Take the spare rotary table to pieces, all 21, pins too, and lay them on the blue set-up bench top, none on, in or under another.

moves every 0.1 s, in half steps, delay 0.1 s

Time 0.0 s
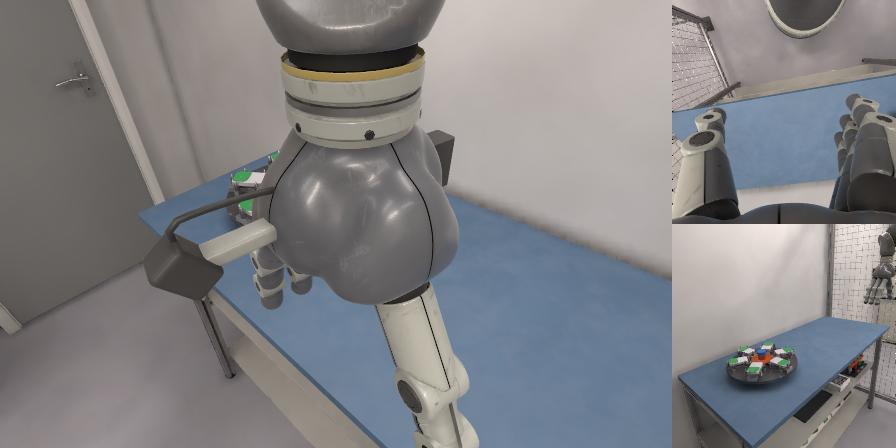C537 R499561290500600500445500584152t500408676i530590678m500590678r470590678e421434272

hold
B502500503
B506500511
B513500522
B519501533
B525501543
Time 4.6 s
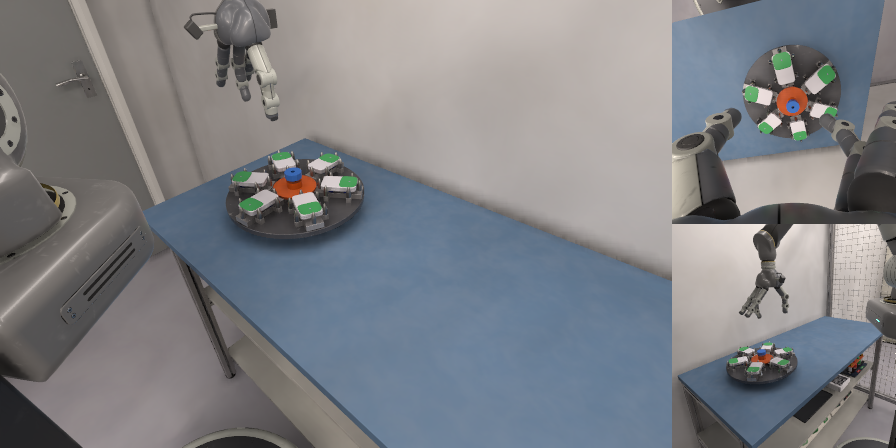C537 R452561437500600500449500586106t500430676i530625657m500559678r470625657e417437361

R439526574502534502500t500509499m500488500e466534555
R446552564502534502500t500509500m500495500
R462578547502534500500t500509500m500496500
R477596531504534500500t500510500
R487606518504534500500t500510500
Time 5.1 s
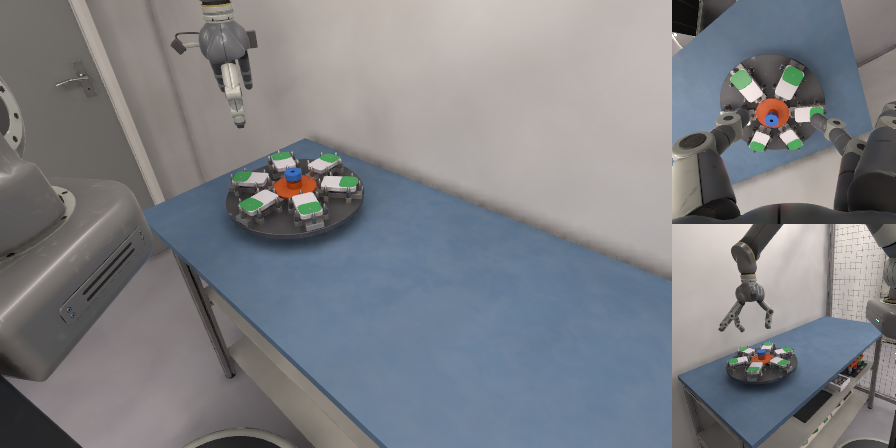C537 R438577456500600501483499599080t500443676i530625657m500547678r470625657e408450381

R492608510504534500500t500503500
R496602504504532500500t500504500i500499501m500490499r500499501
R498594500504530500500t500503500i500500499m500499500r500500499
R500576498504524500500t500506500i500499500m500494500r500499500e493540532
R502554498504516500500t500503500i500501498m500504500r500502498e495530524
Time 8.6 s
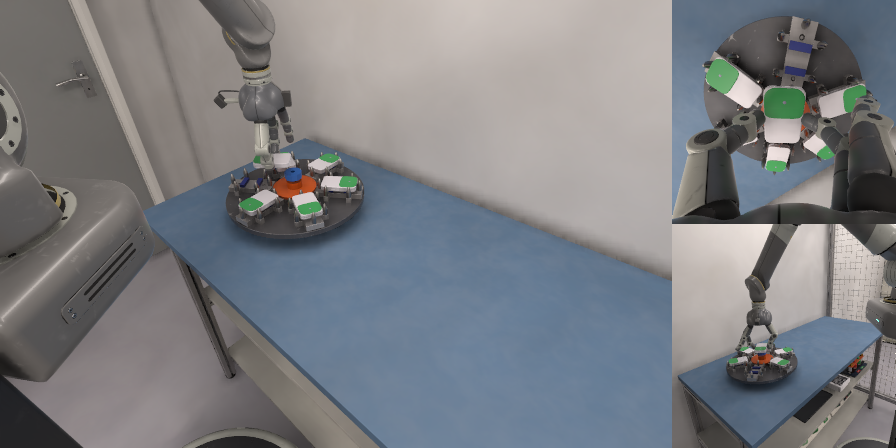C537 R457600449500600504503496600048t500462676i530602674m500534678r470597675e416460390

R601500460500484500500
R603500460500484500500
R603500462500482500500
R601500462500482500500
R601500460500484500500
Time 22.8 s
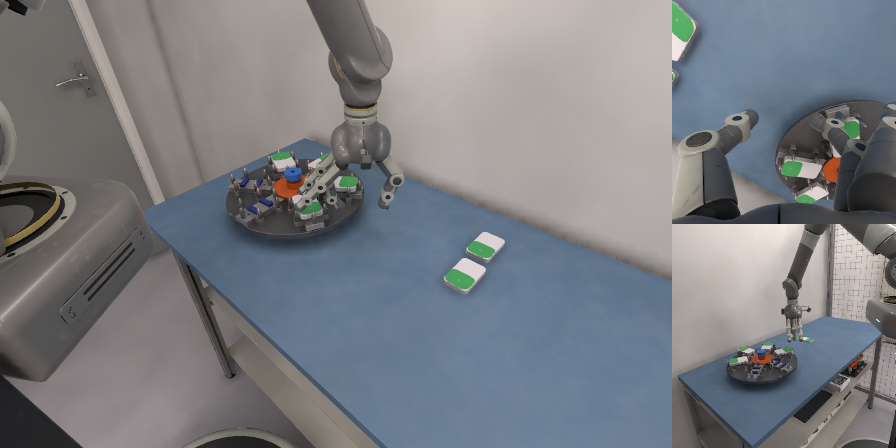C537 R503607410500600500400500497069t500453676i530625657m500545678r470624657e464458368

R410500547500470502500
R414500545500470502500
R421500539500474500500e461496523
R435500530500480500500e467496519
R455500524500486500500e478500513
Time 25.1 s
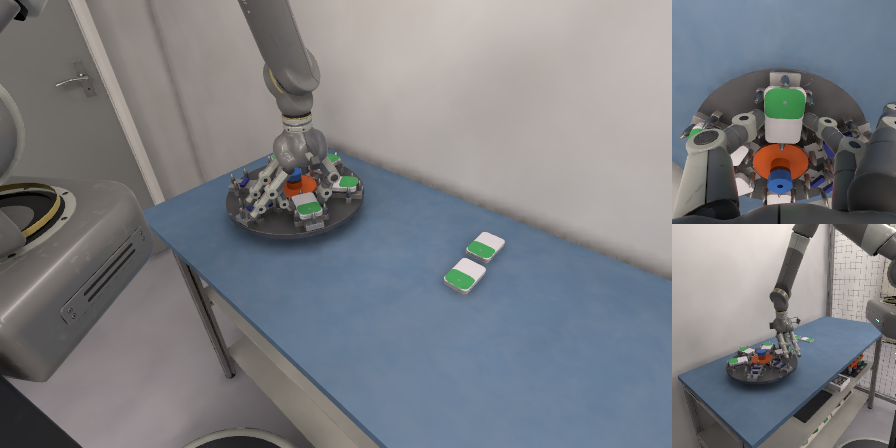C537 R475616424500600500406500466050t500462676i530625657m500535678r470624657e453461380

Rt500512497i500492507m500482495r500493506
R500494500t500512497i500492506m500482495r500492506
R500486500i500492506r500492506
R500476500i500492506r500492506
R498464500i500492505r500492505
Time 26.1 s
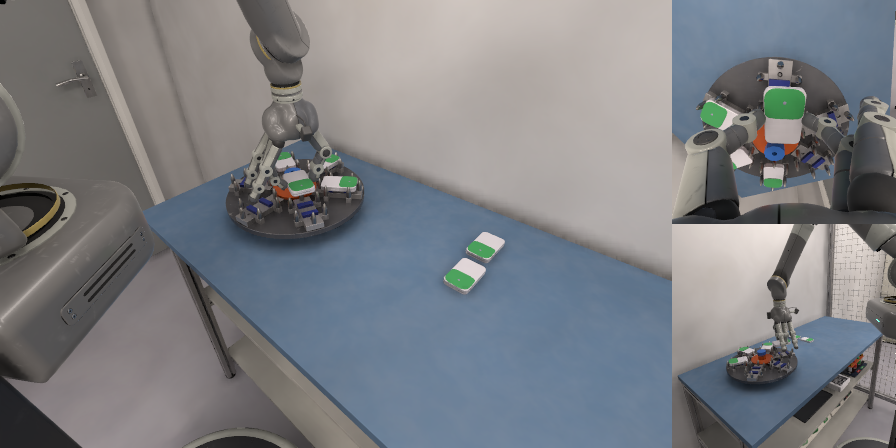C537 R469601427500600500408500462048t500463675i530604673m500534678r470603673e447452374

R406498557498486500500i500499500r500496502e449506532
R408502555500486500500
R408500555502488500500i500495503r500497501
R408498555500488500500i500495503r500497501
R408500555500486500500
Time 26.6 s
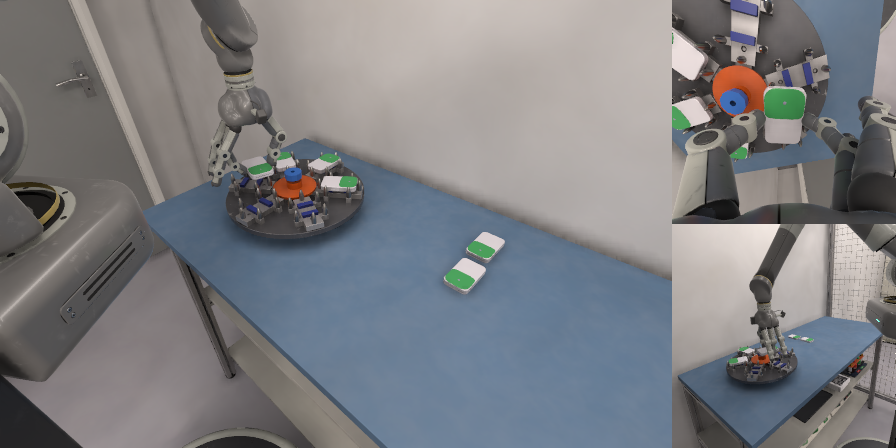C537 R441600445500600500414500449048t500463675i530602673m500534678r470596676e431455384

R408500555502486500500
R406500555502486500500
R408502555500486502500
R410510555500486502500e453534534
R422534549502488500500e453546540
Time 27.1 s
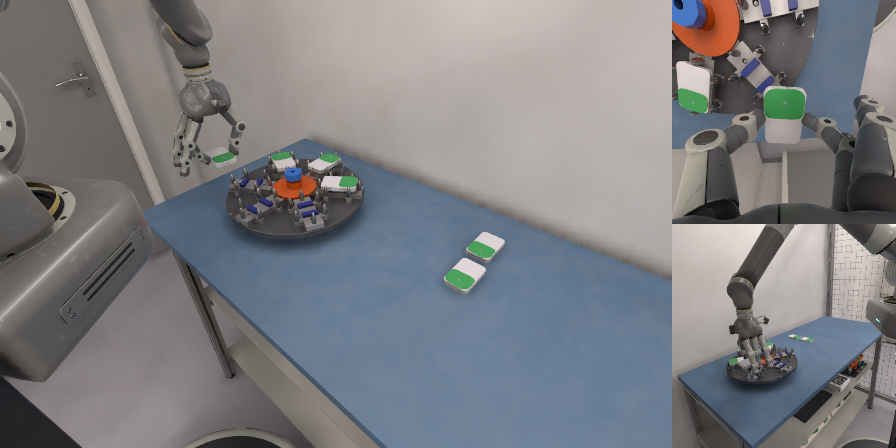C537 R415600461500600500422500438048t500463675i530599675m500534678r470595676e419462392

R433562538502488500500
R457586526502486500500
R481598515502488500500
R494596504502492502500
R500584500502496502500
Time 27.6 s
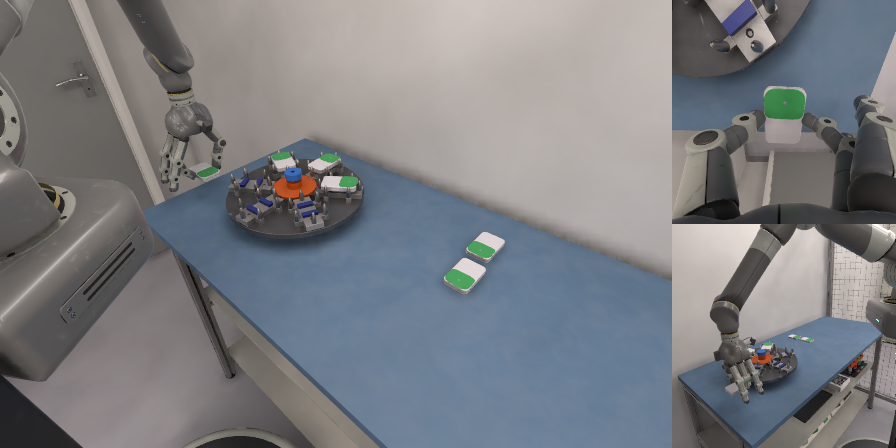C537 R402619469500600499429500429048t500463675i530599675m500534678r470595676e413477402

R502560498502498500500
R502536498
R502518500
R502510500
R502504500
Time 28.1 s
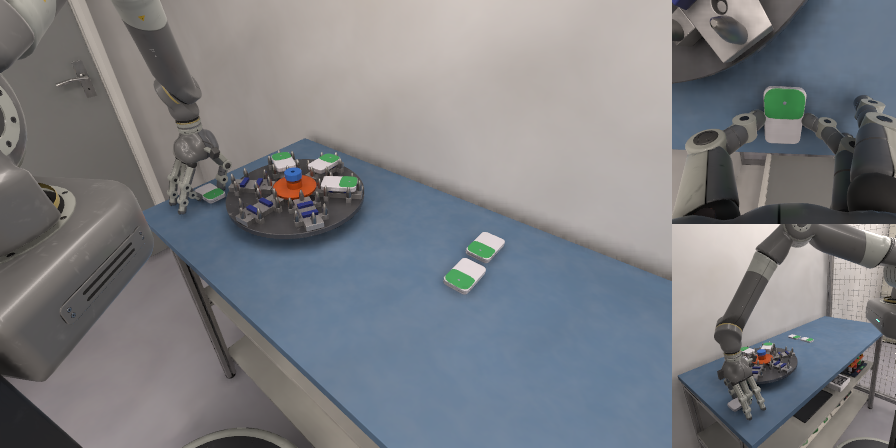C537 R401634469500600500431500428048t500463675i530599675m500534678r470595676e413488407

hold
hold
Rt500509498m500486497
R500498500t500503499m500495499
Rt500499500m500501500
R500496500t500498500m500502500
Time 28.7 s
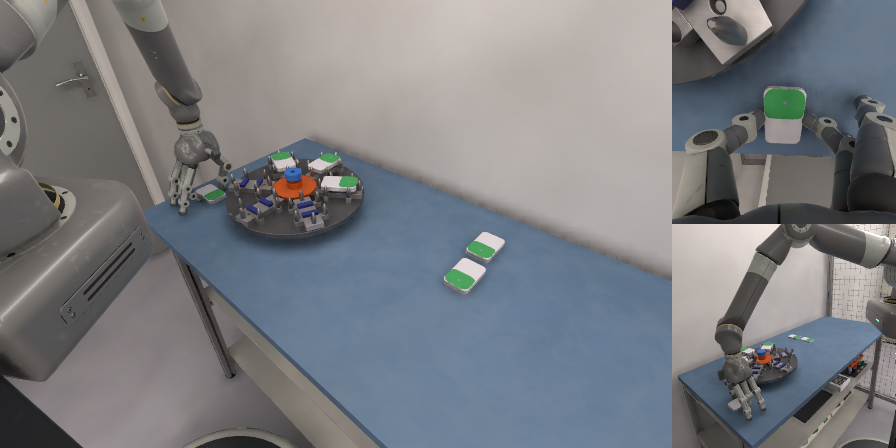C537 R402634469500600500431500428050t500462675i530599675m500536678r470595676e413488407

R500482500t500497500m500503500
R500462500t500496500m500504500
R504440500500506500500t500491500i500512492m500508500r500514492
R510424502498514500500t500493500i500519488r500520489
R524418505498516500500i500519487m500505500r500520488e505448472
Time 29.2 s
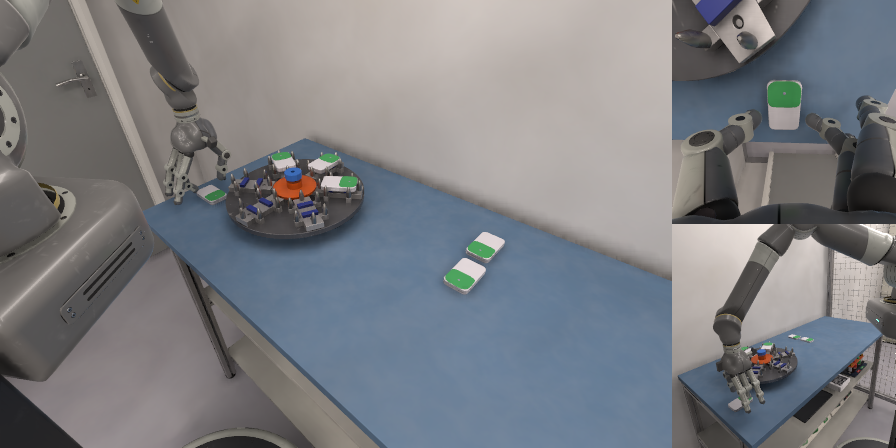C537 R402624469500600501428501430063t500456675i530605672m500542678r470602672e414482405

R540420509500518500500i500513490r500515489
R567440514500520500500r500510492
R587466517498520500500i500505496r500507494
R597486521498518500500i500503497
R599496521500518500500i500505496r500502498
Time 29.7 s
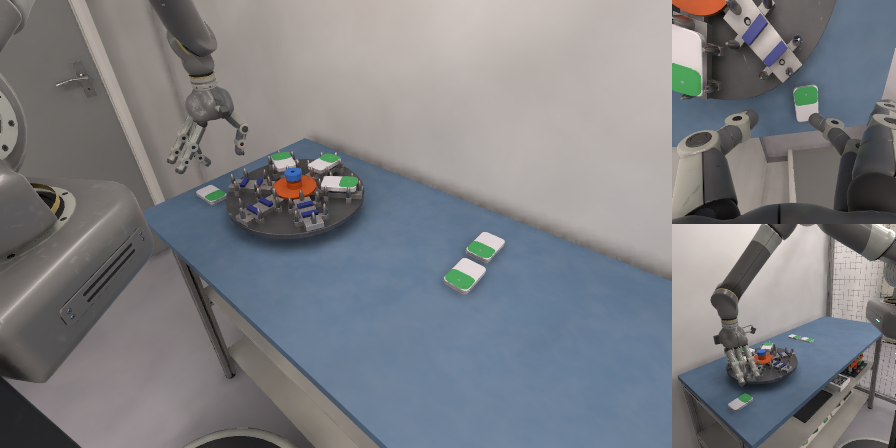C537 R419607472500600500417500444069t500453675i530619662m500545678r470623658e420472399

R599500521500518500500i500505496
R599502521500518500500i500505496
R593502519500518500500i500504496
R583500517500516500500
R567498514500514498500i500502498
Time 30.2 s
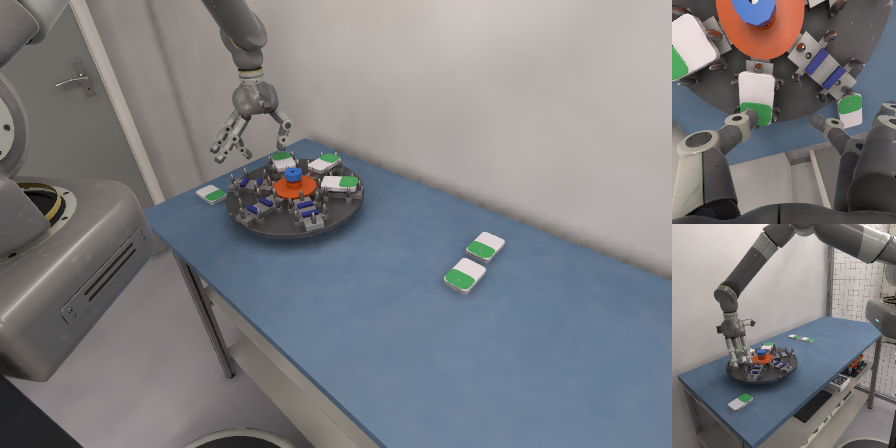C537 R446608478500600500408499460069t500453675i530622659m500545678r470624657e433477400

R546500508500510498500i500504496
R524500505
R508500502
hold
hold
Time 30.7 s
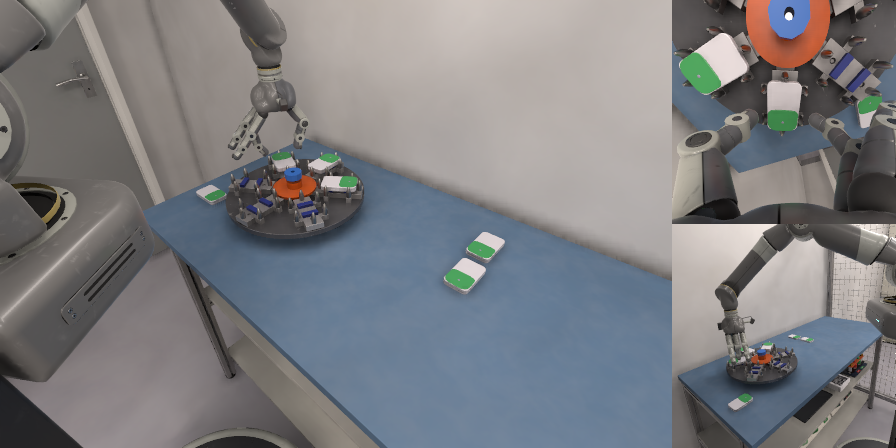C537 R455607480500600500406500465069t500453675i530622660m500545678r470624657e438481401

hold
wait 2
R500520500t500505500i500503497m500495500e496510506
R500540500e496522512
R500540500m500495500e500522510
R500526502t500505500m500495500e500516506
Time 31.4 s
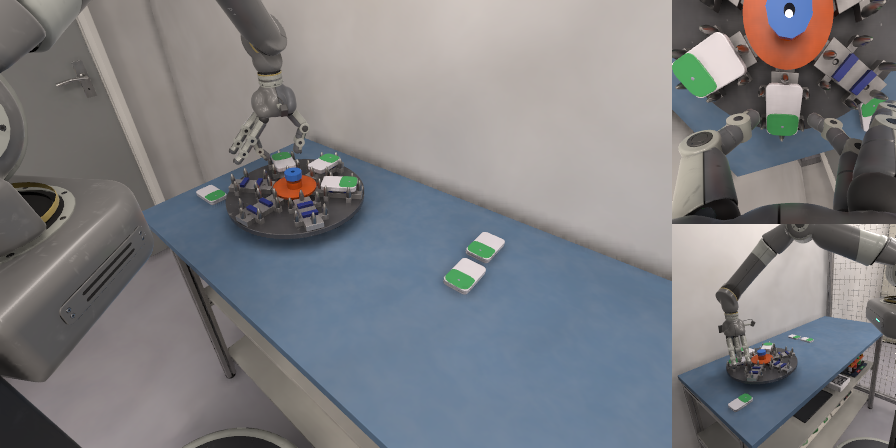C537 R455612479500600499406500465063t500456675i530621660m500542678r470625657e437484403

R500514500m500495500
R498508500502500500500t500504500m500495500
Rt500504500m500495500
Rt500504500m500495500
Rt500501500m500497499
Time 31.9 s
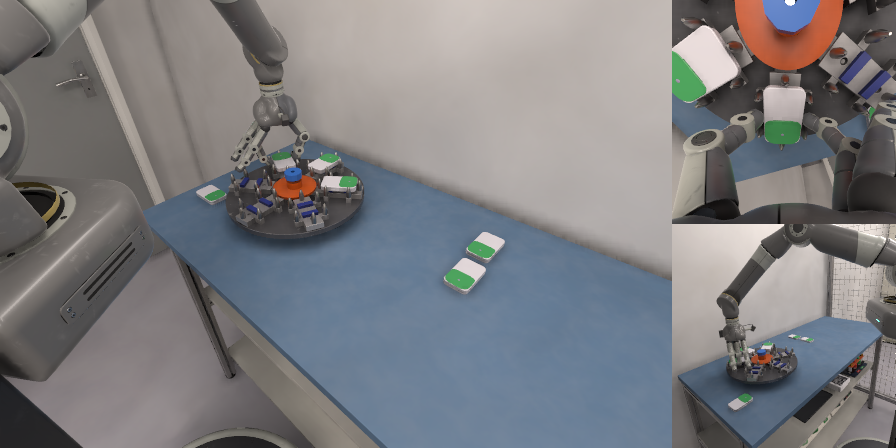C537 R455616480500600500406500465051t500461676i530621661m500535678r470625657e437486404

Rt500505499i500501499m500490498r500496504
Rt500510498i500497502m500484496r500493506
Rt500511498i500494505m500483496r500493506
R500494500t500513497i500493505m500482495r500492506
R500488500i500495503r500492506
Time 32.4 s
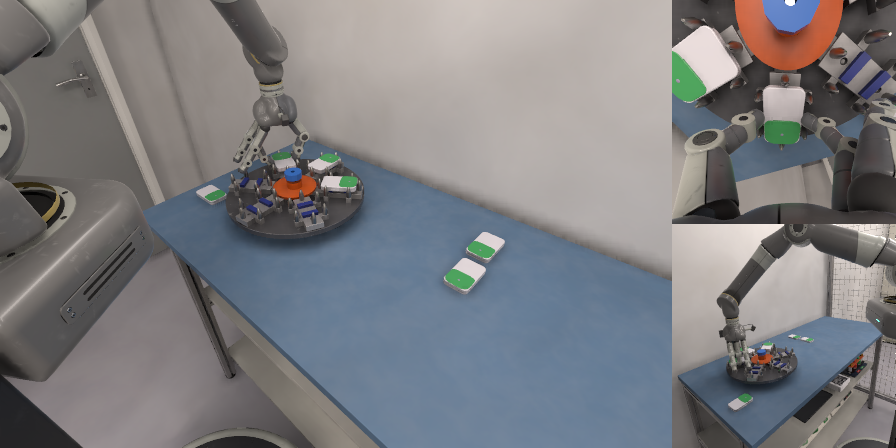C537 R455616480500600500406500465048t500461676i530614666m500533678r470618663e437486404

R500476500i500496503r500492506
R502464498i500493504r500492505
R512452492500504500500r500492505
R523450481500508500500i500497502r500492505
R551466460500516502500i500495502r500492504
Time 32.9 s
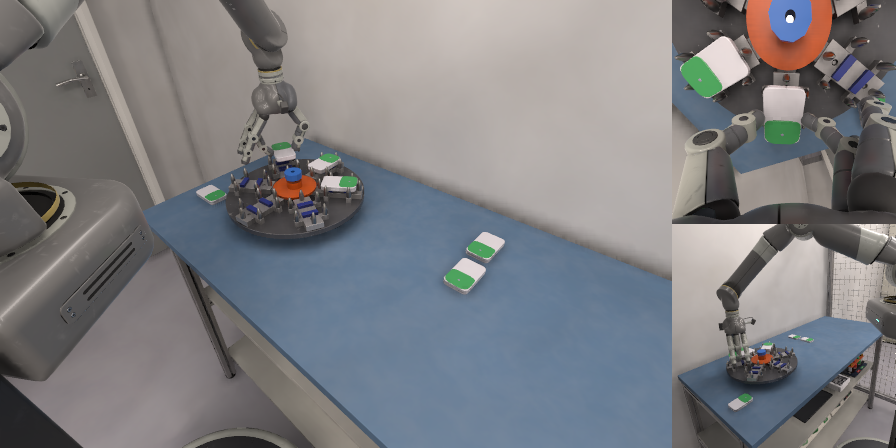C537 R456607478501600501406501467048t500462675i530604672m500533678r470606671e437480401

R574488441498524502500
R586498433498526500500
R586500433500526500500i500495502r500496502
R584498433500526500500
R584498433498526500500
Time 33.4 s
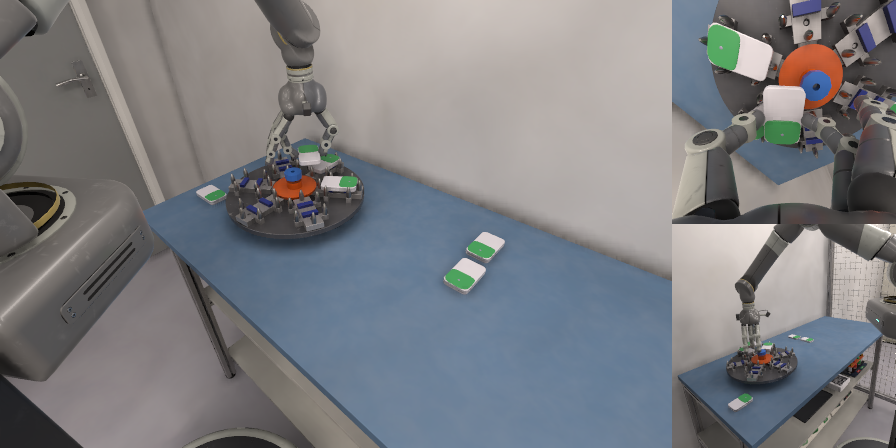C537 R479604460500600501400500492048t500462675i530597675m500533678r470597676e448470391

R586500433498524500500e531488475
R586502433500526500500
R584500433500526500500
R586498433500526500500
R584500433498526500500
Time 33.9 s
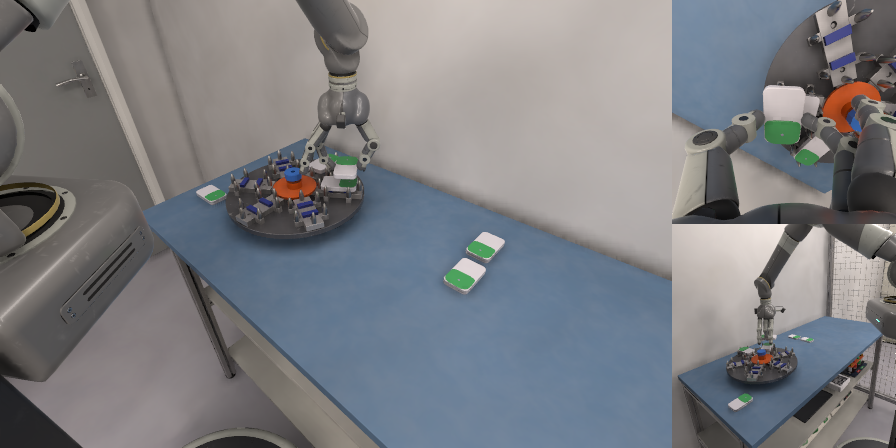C537 R501604443500600500401500515048t500462675i530596676m500533678r470595676e456468385

R584500435498526500500
R584500435500524500500
R584500433500524498500
R584500433500526498500e533508477
R582504435500526500500e535514479
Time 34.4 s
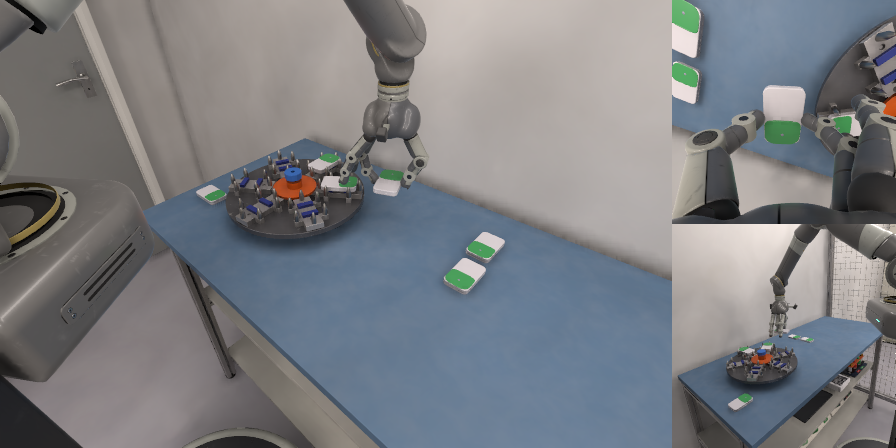C537 R524604424500600500408500539048t500462675i530596676m500533678r470595676e467468377

R578522439500526500500e541526483
R570544446500526500500e546540488
R553572458500526498500e542554501
R533592475500524498500e536564511
R516592489500522498500e527564515
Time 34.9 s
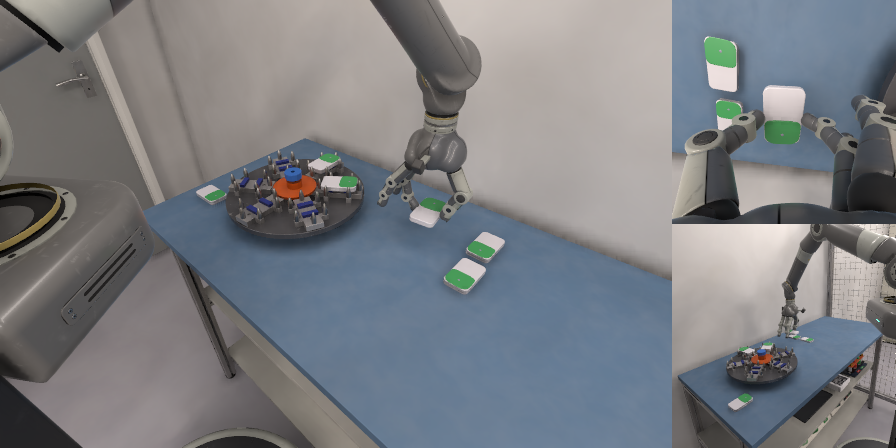C537 R543616409500600500421500561048t500462675i530596676m500533678r470595676e479478373

R506580496502518498500e519556515
R500558498502510498500
R498536500
R498520502
R500510500500500500500
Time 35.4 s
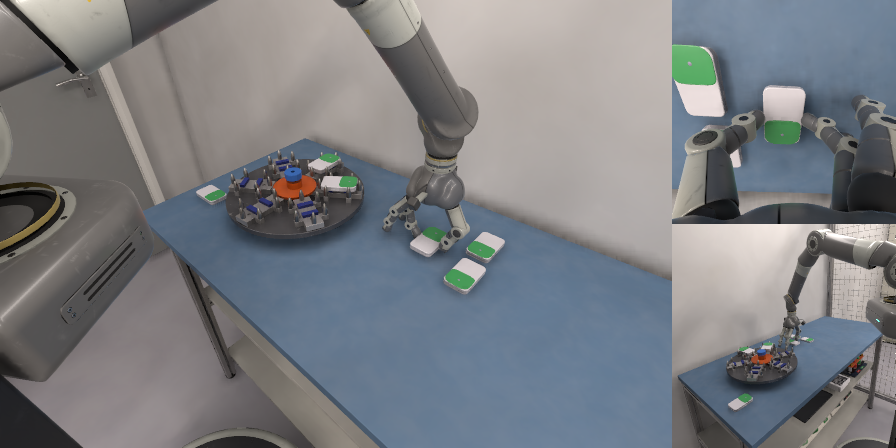C537 R544633408500600500428500569048t500462675i530596676m500533678r470595676e484492376

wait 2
Rt500509498i500499501m500487497r500499500
Rt500503499i500499500m500495499r500499500
R498498500t500499500i500500499m500501500r500501500
R498496500t500498500i500501500m500502500r500501500
R500480500t500497500i500501500m500503500
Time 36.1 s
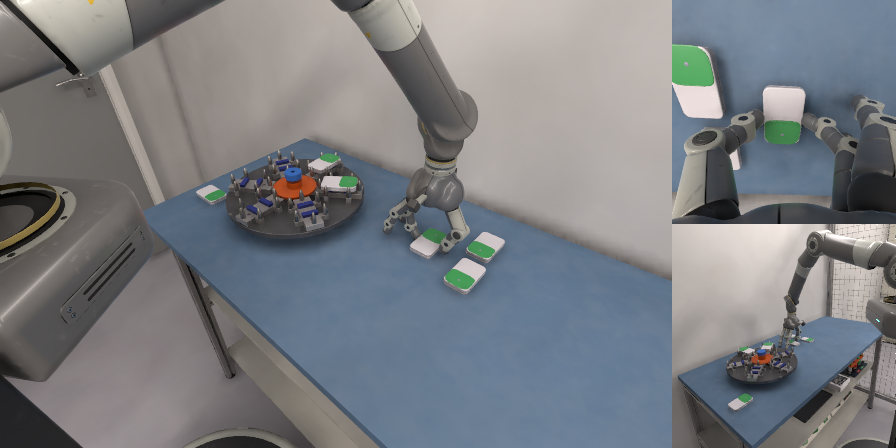C537 R544634408500600500428500569050t500461675i530595676m500535678r470595676e485493376

R500462500t500496500m500504500
R498440502t500492500i500513493m500510500r500514492
R492422508t500494500i500519489m500508500r500517490
R481414519500498500500i500519488r500516490
R469418533i500515489r500516489
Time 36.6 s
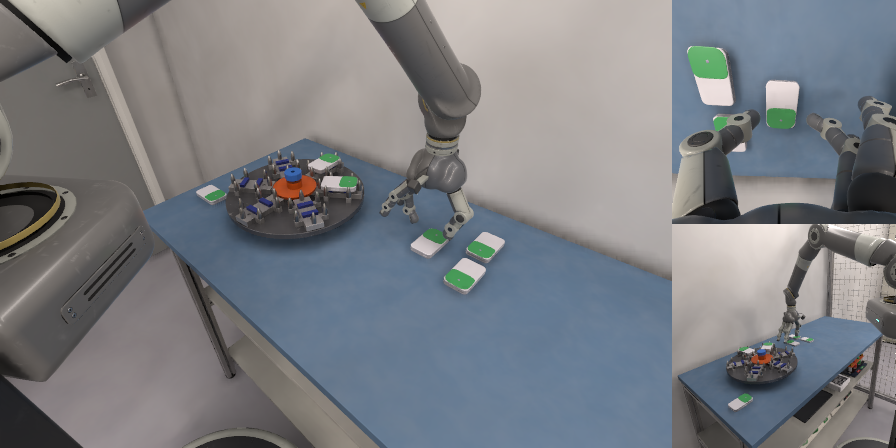C537 R543619410501600501428500569067t500454675i530610668m500544678r470609669e479479374

R452442554498498502500i500511492r500513490
R438470568498498502500i500507494
R433490574r500503497
R431496576500498500500i500502498r500505496e453500540
R431498576500496500500
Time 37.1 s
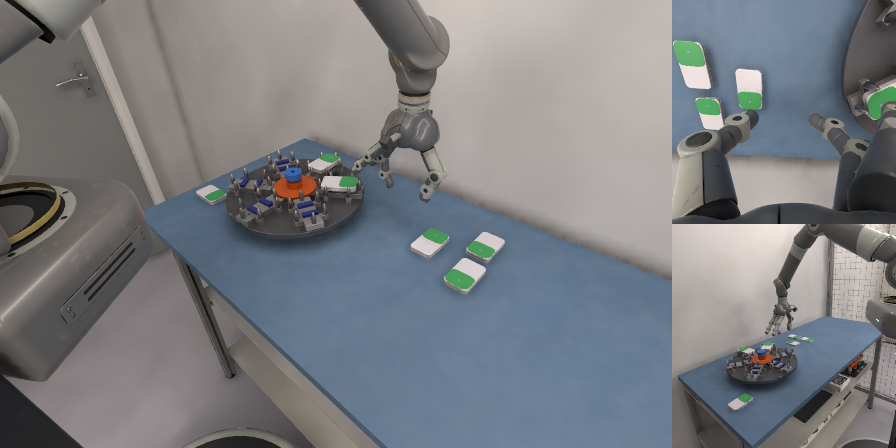C537 R530608424500600500427500568068t500453675i530623658m500545678r470621661e470474379

R431500574r500503497
R431500574
R431500574500498500500
R431500574
R431502574500498500500
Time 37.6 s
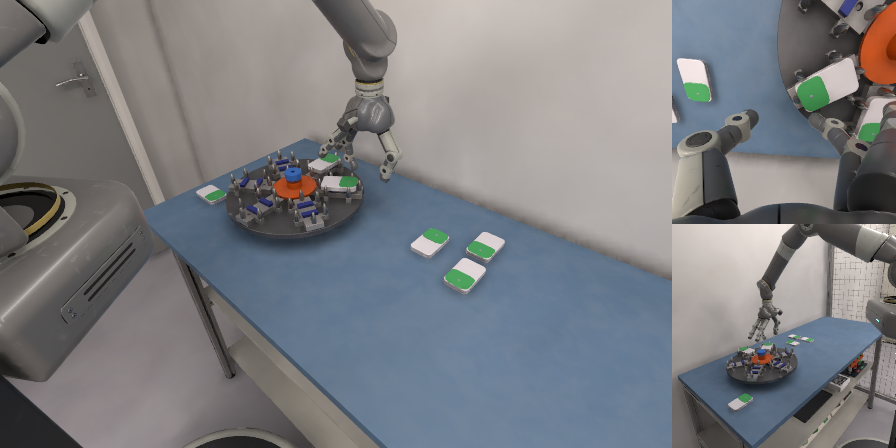C537 R510607446500600500425500566068t500453675i530624657m500545678r470624657e457476390

R433500574
R433500574502496500500
R434500570
R442498564
R454500550500498502500
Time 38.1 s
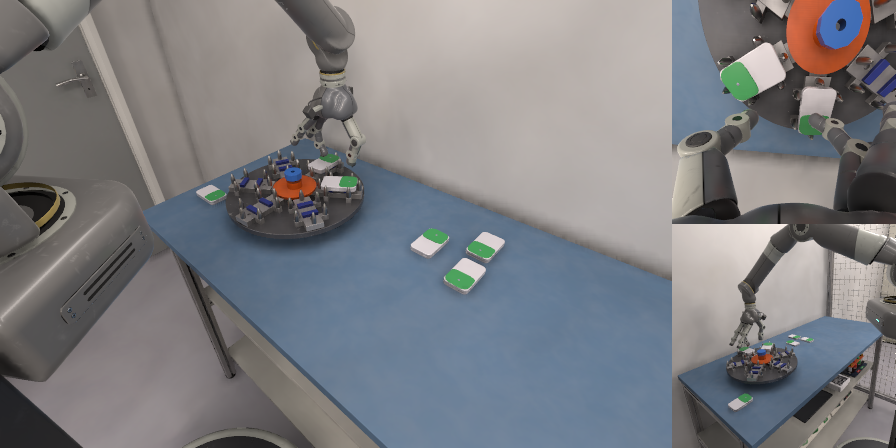C537 R491607466501600500424500565069t500453675i530624657m500545678r470625657e447482398

R467500537e479520517
R483500519
R494498506
R500500500
hold
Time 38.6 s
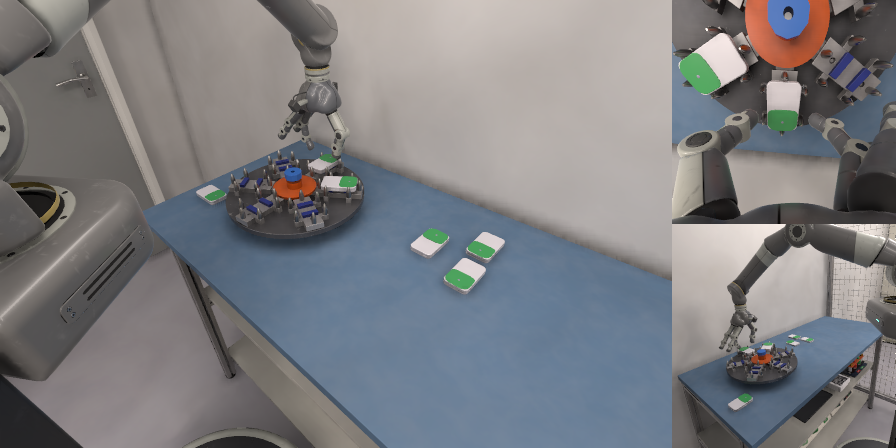C537 R483607475500600500423500564069t500453675i530624657m500545678r470625657e442486402

hold
hold
R500520498t500504500m500496500
R502540498t500505500m500495500
R502540500m500495500
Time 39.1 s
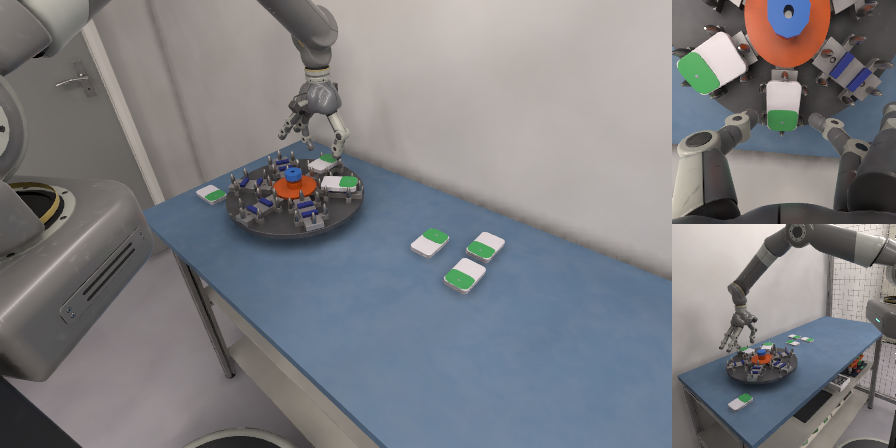C537 R484609475500600500423500564068t500453675i530624657m500544678r470625657e443487402

R502524502t500505500m500495500
R500514500t500505500m500495500
R500508500m500495500
R500504500t500504500m500495500
Rt500504500m500495500
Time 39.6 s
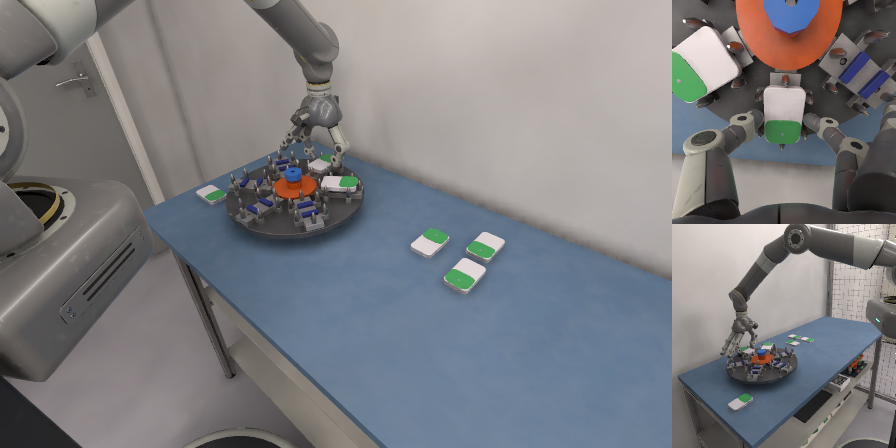C537 R484616475500600500423500564052t500460676i530624657m500536678r470625657e444491404

Rt500502500m500497499
Rt500506499i500495504m500490498r500495504
Rt500510498i500493506m500483496r500493506
Rt500511497i500492506m500482495r500492506
R500494500t500513497i500492506m500482495r500492506
R500486500i500492506r500492506
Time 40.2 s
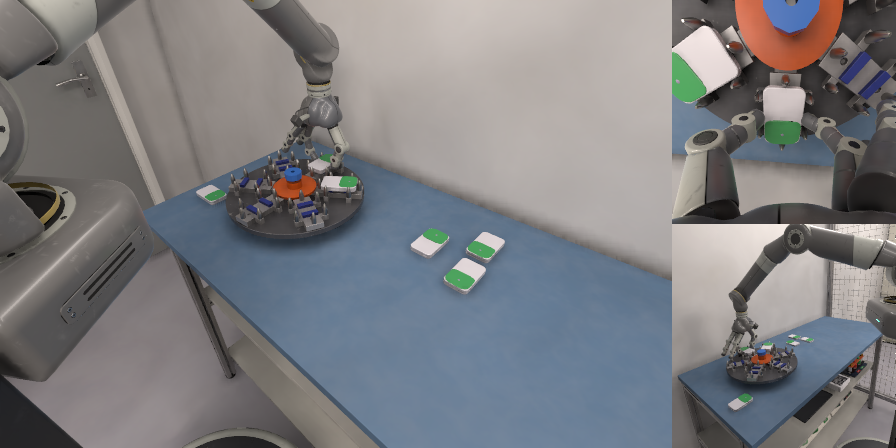C537 R484616475500600500423500564049t500462676i530618662m500534678r470618662e444491404

R500474500i500492505r500492505
R502464498i500492505r500492505
R512454492i500492505r500492505
R527450483i500492505r500492505
R557466468500502500500i500492504r500492505
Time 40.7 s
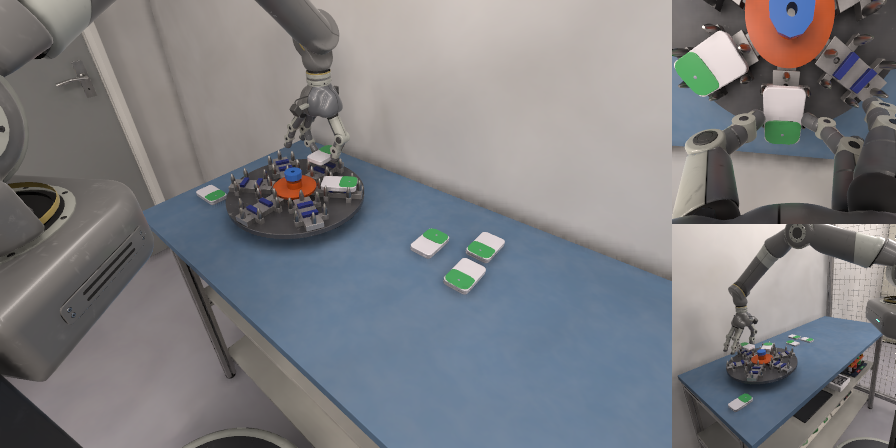C537 R485608474500600500423500564048t500462675i530606670m500534678r470606670e443486402

R582488453i500491504r500492504
R592500447498502500500
R594500447498504500500
R592498447
R594500447500502500500
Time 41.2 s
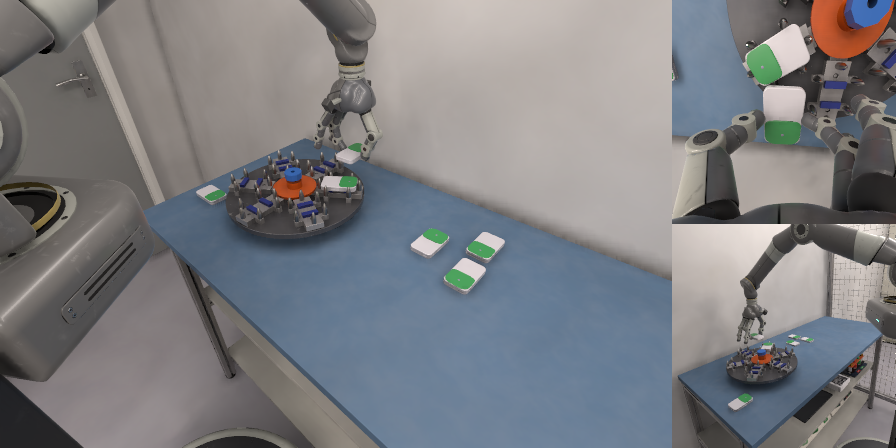C537 R506604462500600500424500565048t500462675i530595675m500534678r470596676e455483395

R594500447
R592500447500502500500e545516478
R592500447500504498500e543518478
R592500447e547522474
R594500447e551528472
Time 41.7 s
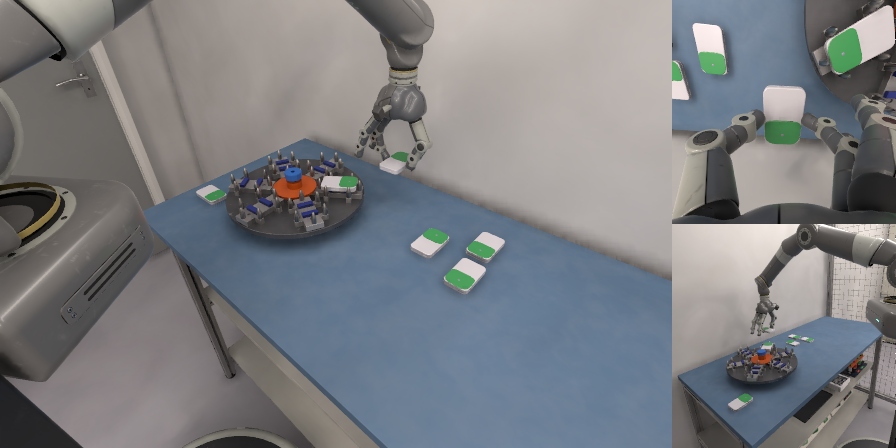C537 R535604445500600500426500567048t500462675i530595676m500534678r470596676e471488387

R592504447502502500500e551534474
R586522449502504500500e551546474
R576544455
R557572468500502498500
R533592483500502498500
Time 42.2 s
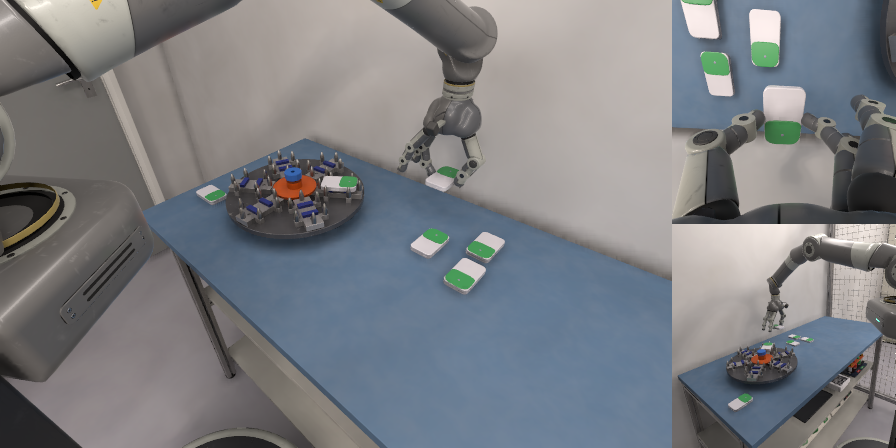C537 R559611431500600500427500569048t500462675i530595676m500534678r470596676e485504380

R514594494
R502582500
R498558502
R498536502
R500520502
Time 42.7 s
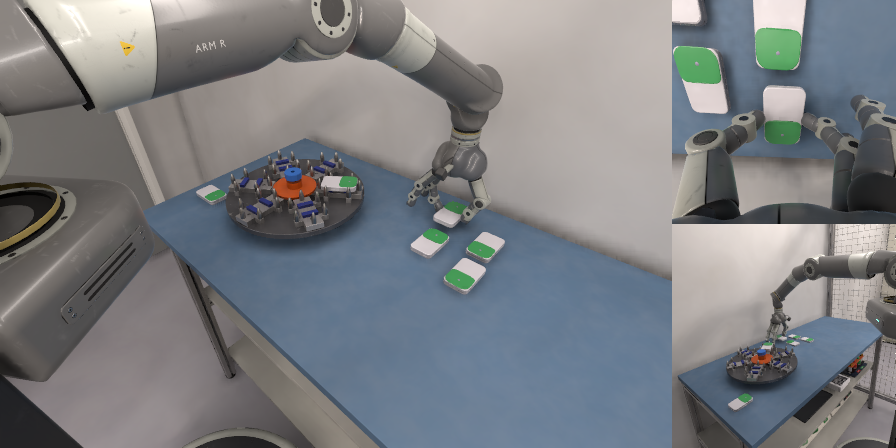C537 R561631430500600500428500569048t500462675i530595676m500534678r470596676e488519380

R500512500
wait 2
Rt500509498m500487497r500499500
R500498500t500503499m500495499
Rt500499500m500501500r500501500
R500494500t500498500m500502500r500501500
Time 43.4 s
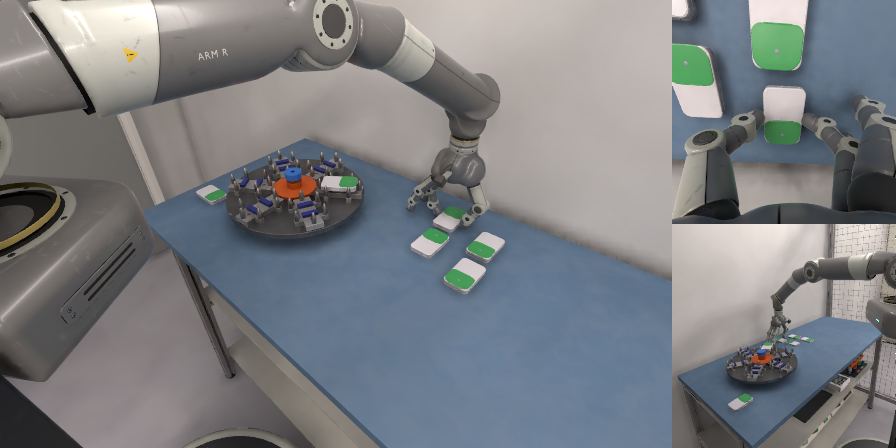C537 R562634430500600500428500569050t500461675i530595676m500534678r470595676e488521380

R498480500t500497500m500503500
R498460500500502500500t500496500m500504500
R496436500500512500500t500491500i500513493m500509500r500514492
R490420502500524500500t500494500i500520489r500517490
R470414509500532502500r500516490
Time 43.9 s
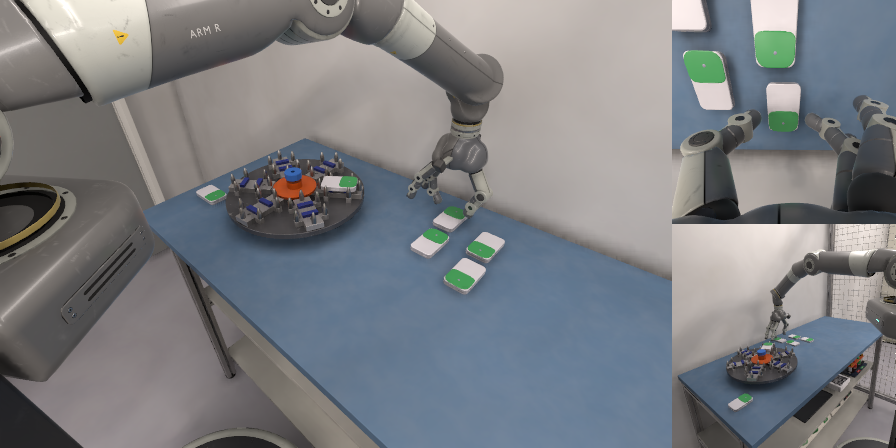C537 R561623430501600501433500574063t500455676i530602672m500542678r470603672e487513380

R448418514498534502500t500498500i500516489r500514490
R427442519498534500500i500511492r500511492
R409470523498534500500i500508493r500509493e435430530
R399490526498534502500i500504497r500505496e431446532
R399498526498534502500i500502498e433456528
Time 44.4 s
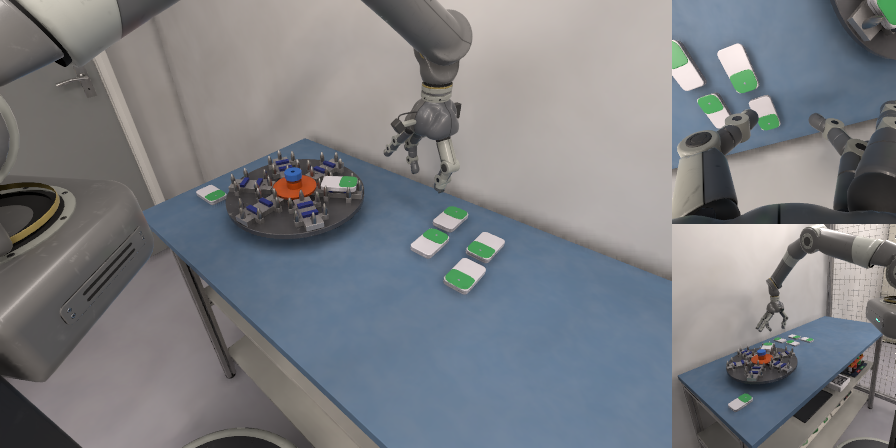C537 R542607435501600501461500592069t500452675i530623659m500545678r470622659e474489385

R399500524498536502500e433462526
R399500526500534500500r500501499e431466526
R399500528500534500500
R399500526500534502500
R405498523498532502500
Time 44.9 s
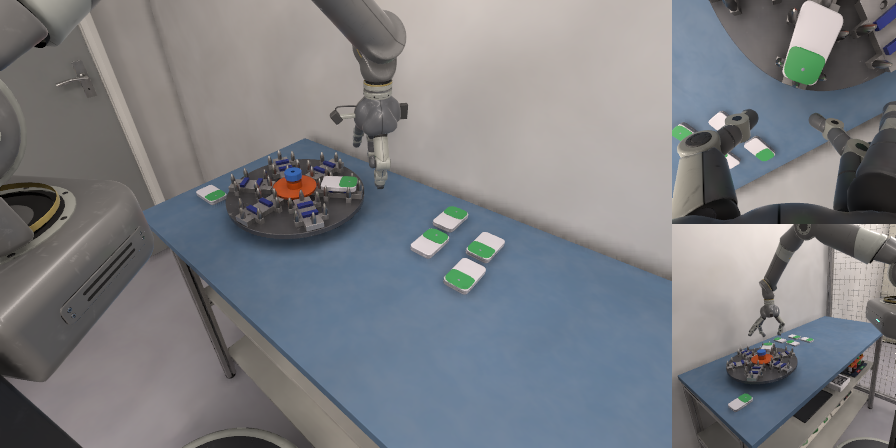C537 R514608442501600501494499600069t500452675i530624657m500545678r470625657e455478392

R413500521498528500500
R431500518500522500500
R448500514500516502500
R476500507500508502500
R494500502
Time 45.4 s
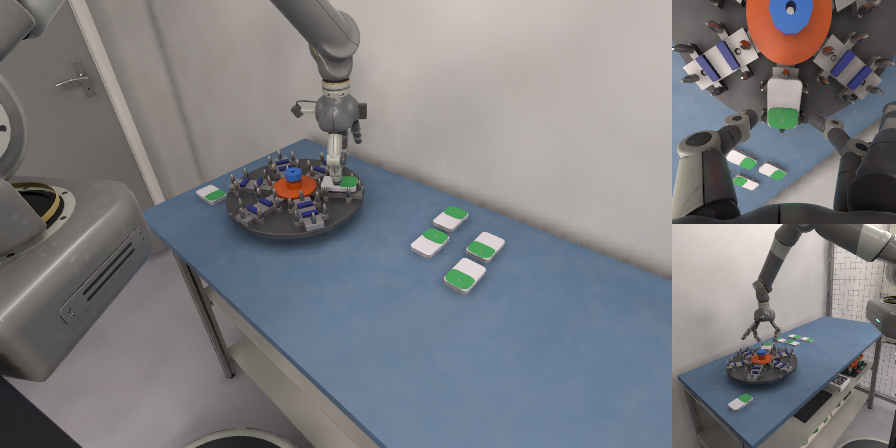C537 R494607447500600500517500599069t500452675i530624657m500545678r470625657e440473396

R500500500500500500500
hold
hold
R500522498t500504500m500496500
R500540498t500505500m500495500
R500538500m500495500
